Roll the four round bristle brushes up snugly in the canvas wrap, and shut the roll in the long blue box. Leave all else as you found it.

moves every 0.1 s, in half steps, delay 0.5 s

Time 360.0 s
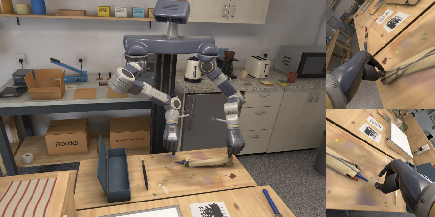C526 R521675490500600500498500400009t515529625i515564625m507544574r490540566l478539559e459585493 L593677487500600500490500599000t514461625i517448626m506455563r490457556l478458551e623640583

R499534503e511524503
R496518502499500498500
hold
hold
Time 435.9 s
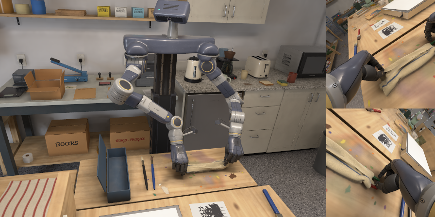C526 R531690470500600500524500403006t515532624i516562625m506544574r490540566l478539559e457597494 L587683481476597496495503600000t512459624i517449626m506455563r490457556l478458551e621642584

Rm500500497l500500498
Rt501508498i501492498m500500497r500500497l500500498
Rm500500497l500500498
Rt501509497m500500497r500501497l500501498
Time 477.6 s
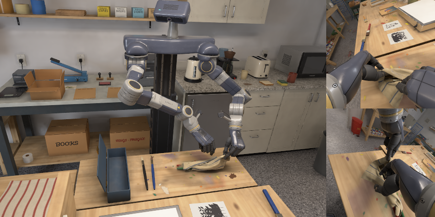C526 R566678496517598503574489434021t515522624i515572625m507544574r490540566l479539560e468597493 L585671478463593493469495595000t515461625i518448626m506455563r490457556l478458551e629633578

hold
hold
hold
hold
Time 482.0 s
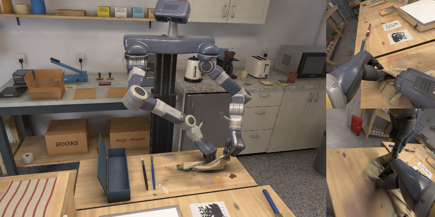C526 R570689492517598503574489434000t514538625i517552626m507544572r491540565l479539558e473605495 L585671478463593493469495595000t515461625i518447626m506455563r490457556l478458551e629633578

Rm500500497l500500498
Rm500500497r499501497l500500498
Rm500500497l500501498
Rm500501498
R496498502m500501498r500501499
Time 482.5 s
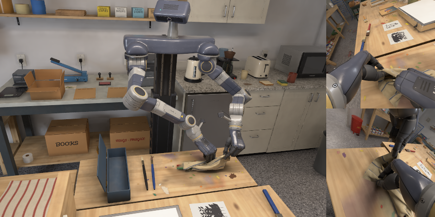C526 R570689492517598503574489434000t514538625i517551626m507544567r491540560l479540554e473605495 L585671478463593493469495595000t515461625i518447626m506455563r490457556l478458551e629633578

R493490508l500501499
R487480514r500502499
R482476518
R479476520 L498500501
R476482524 L497506490500500496500
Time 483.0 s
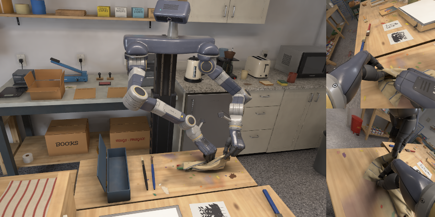C526 R570689492517598503574489434000t514538625i517552626m507544564r490541557l479541552e473605495 L585671478463593493469495595000t515461625i518447626m506455563r490457556l478458551e629633578

R473490526 L495514478501500488500
R469496527e479498500 L495520473501500486500
R468498526 L497522472501500486500
R467498527 L497520472501500486500e495490455
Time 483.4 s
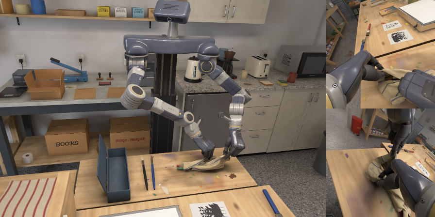C526 R567685495517598503574489434000t514538625i517552626m507545563r490542556l478542551e470604494 L585671478463593493469495595000t515461625i518447626m506455563r490457556l478458551e629633578

R467500528 L495518473502498487500
R467500528 L495518473502498487500
R467500528 L497518472501500486500
R478502523 L500510479
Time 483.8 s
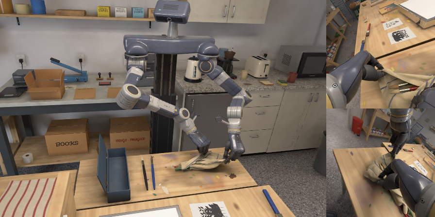C526 R562683500517598503574489434000t514538625i517552626m507545563r490542556l478542551e465603494 L584675473470595494469496595000t515461625i518447626m506455563r490457556l478458551e628633573

hold
Li501510496
hold
L506496499499498498500
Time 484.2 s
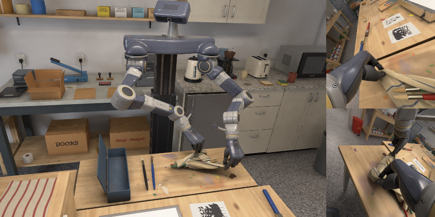C526 R555683505517598502574488434000t514540625i516555627m507545563r490542556l478542551e459605495 L583680467480598497468496595000t515464626i518451625m506455563r490457556l478458551e626631564

Lt503479494i501511495
L505496497
hold
hold
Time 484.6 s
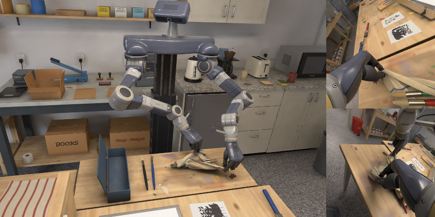C526 R554683506518598502574488434000t515543624i515558627m507545563r490542556l478542551e457606496 L583681466482598497469497595000t513465626i518452625m506455563r490457556l478458551e625631561

hold
hold
R495510507 L503506501
R494520505 L499518503
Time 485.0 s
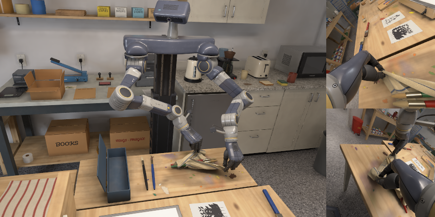C526 R554683506517598502574488434000t515543624i516558627m507545563r490542556l478542551e457606496 L583681466482598497468497595000t513465626i519454624m506455563r490457556l478458551e625631561

R496526505 L497524504
R496524502e504510503 L497522504
R497514504 L497522504
L497522504t503480494e496504500
L497514504t503486495i500504498m500501503r500501502l500501501
Lt503497498i498492501m500501506r500501504l501502506
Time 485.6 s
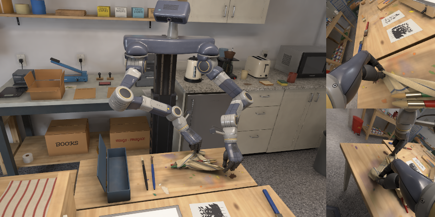C526 R553685506517598502574489434000t515543624i516558627m507545563r490542556l478542551e456608496 L583683466483598497468497595000t513465626i519453624m506455563r490457556l478458551e624632561

Lt502504498i497485501m500501510r500502508l500501506
Lt502505498i497483501m500500509r500501505l501501507
Lt501507499i498487500m500500503
Lt500504500i499495500m500500502r500500502l501501503
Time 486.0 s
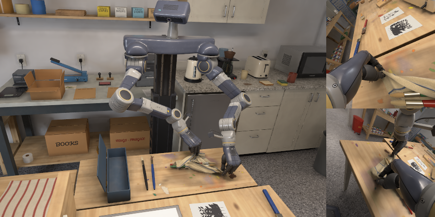C526 R553688506517598503574489434000t515543624i516557627m507545563r490542556l478542551e457609496 L582689467483598497468497595000t513465626i518453624m506455563r490457556l478458551e622634562

Lt500501500
L499494503i500501500r500500502
L504474503t500499500r500500502
R498500501 L507454505500502500500t500502500i500498500
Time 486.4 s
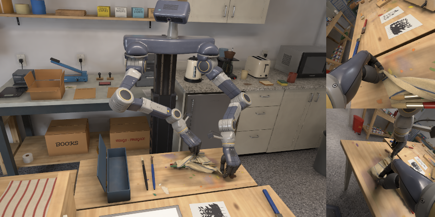C526 R553688507517598503574489434000t515542624i516556627m507545563r490542556l478542551e457609496 L582689466483598497468498595005t515468624i516439625m507456573r490459563l478460558e622634562

L505452518498504501500r500501501
L501462531498508501500t500505500i500496500
L498472539498508501500e519492531
L496480543498508501500t500505500i500495500e517494532
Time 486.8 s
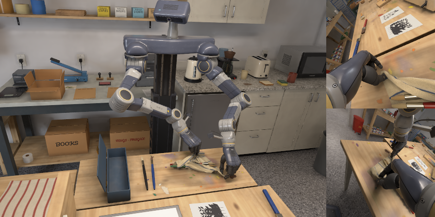C526 R553688507517598503574489434000t515542624i516556627m507545563r490542556l478542551e457609496 L582689467483598497468497595009t515470624i515436625m507457574r490459565l479461560e623634562

L495484541498510501500t500504500
L495486541499510503500t500505500i499495500
L495486541499510503500t500505500i499496500
L494486539499508503500i500497500
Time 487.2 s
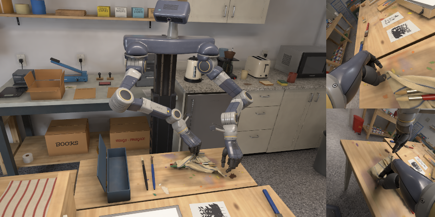C526 R553689506517598503574489434000t515542624i516556627m507545563r490542556l478542551e457609496 L583680470482598496471498596012t515472624i515434625m507456574r490460566l479461560e626632565

L495490525498506501500
hold
hold
hold
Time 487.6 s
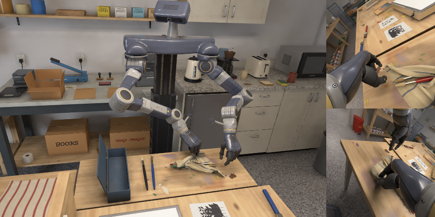C526 R553689506517598503574489434000t515542624i516556627m507545563r490542556l478542551e457609496 L583676480480598496478499598021t515478624i515428625m507456574r490460566l479461560e629632576

hold
L483520507499506503500
L465540511496512505500t500495500i500504500r500500499l500500499e489514510
L461548512494514505500t501497500i500502500r500499500l501500500
